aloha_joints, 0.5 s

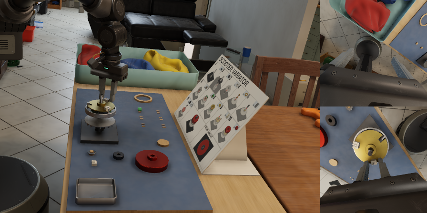R joints -1 121 -14 125 -60 17 87, 316 -541 133, 0 0 -100, -63 78 0, 27. L joints 150 -3 -113 102 -47 53 -156, 386 -28 324, 0 0 -100, 0 -100 0, 110. Torso joints 596. Base. Camera -190 -1580 623, 52 75 -40, 85 -52 13
[2.621, -0.054, -1.965, 1.788, -0.818, 0.921, -2.716, 1.00, -0.018, 2.113, -0.251, 2.184, -1.040, 0.294, 1.516, 0.25, 0.596, 0.000, 0.000, 0.000]

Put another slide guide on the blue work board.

[2.621, -0.054, -1.965, 1.788, -0.818, 0.921, -2.716, 1.00, -0.025, 2.107, -0.248, 2.185, -1.039, 0.287, 1.545, 0.27, 0.596, 0.000, 0.000, 0.000]
